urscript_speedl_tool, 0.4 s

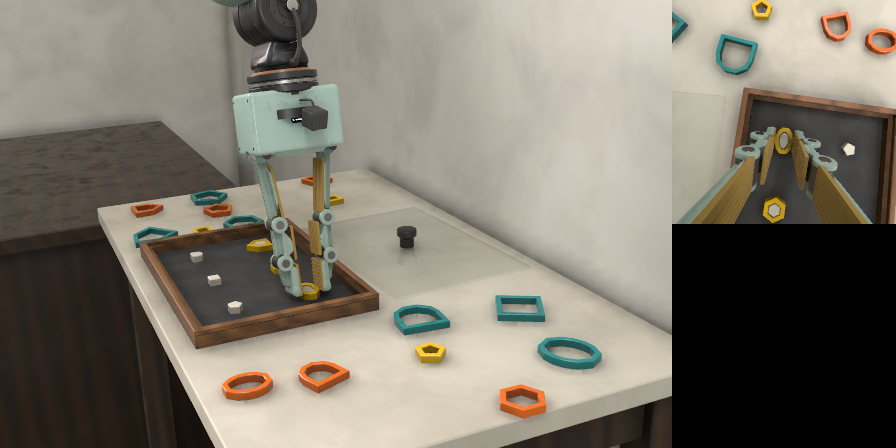R -53 422 1022, 8 98 -19, -92 0 -40, 27. Camera 459, -1 33 94, 100 3 0

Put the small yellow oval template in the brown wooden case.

speedl(in_tool([-0.001, 0.000, 0.005, 0.00, 0.00, 0.00]), a=5)
rq_move(231)
